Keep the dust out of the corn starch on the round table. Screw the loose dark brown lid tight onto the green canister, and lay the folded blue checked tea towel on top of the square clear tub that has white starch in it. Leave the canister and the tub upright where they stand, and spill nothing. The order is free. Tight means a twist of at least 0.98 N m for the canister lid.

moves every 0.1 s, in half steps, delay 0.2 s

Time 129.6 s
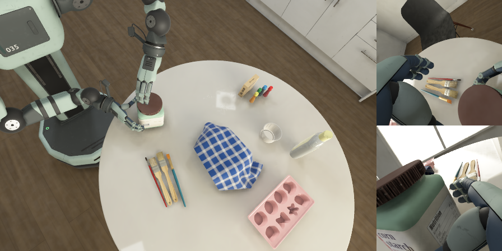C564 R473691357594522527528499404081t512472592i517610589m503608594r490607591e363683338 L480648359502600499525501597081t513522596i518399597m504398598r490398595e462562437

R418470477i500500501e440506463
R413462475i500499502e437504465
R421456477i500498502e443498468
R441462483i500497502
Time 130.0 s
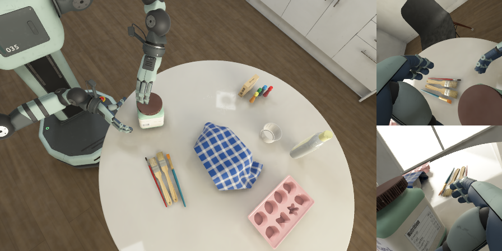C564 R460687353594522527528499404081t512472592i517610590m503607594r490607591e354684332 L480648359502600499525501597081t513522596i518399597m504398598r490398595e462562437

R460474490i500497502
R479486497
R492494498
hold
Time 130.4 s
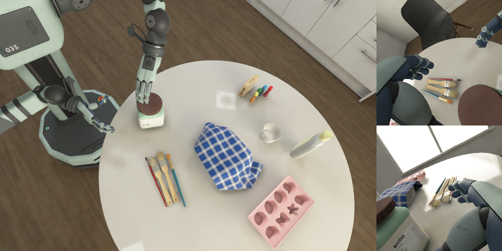C564 R447679349594522528528499404081t512472592i517607592m503607594r490607591e344684326 L480648359502600499525501597081t513522596i518399597m504398598r490398595e462562437

hold
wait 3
L494498499
hold
hold
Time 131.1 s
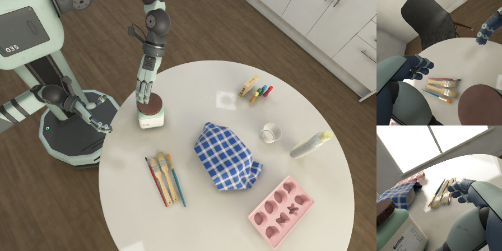C564 R446679349594521527528499404081t512472592i517606593m503607594r490607591e344684326 L480648359502600499525501597081t513522596i518399597m504398598r490398595e462562437

hold
hold
hold
hold
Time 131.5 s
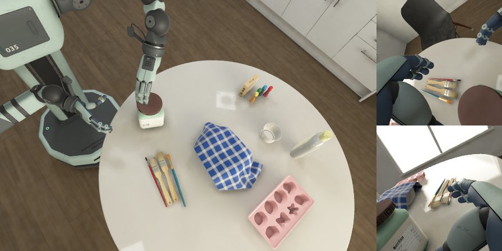C564 R446679349594521527528499404081t512472592i517606593m503607594r490607591e344684326 L480648358502600499525501597081t513522596i518399597m504398598r490398595e462562437

L498498501
hold
hold
hold
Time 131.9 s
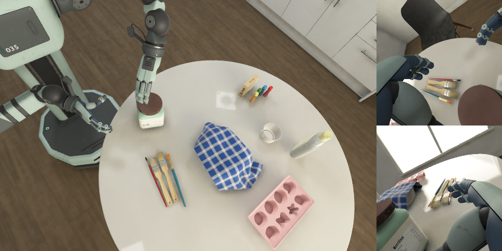C564 R446679349594521527528499404081t512472592i517606593m503607594r490607591e344684326 L480648358502600499525501597081t513522596i518399597m504398598r490398595e462562437

hold
hold
hold
hold
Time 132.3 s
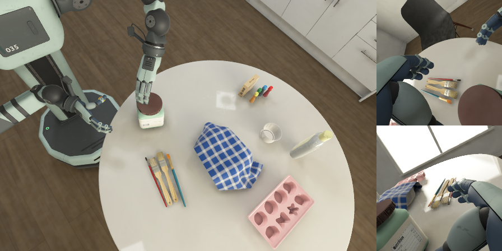C564 R446679349594521527528499404081t512472592i517606593m503607594r490607591e344684326 L480648359502600499525501597081t513522596i518399597m504398598r490398595e462562437

done
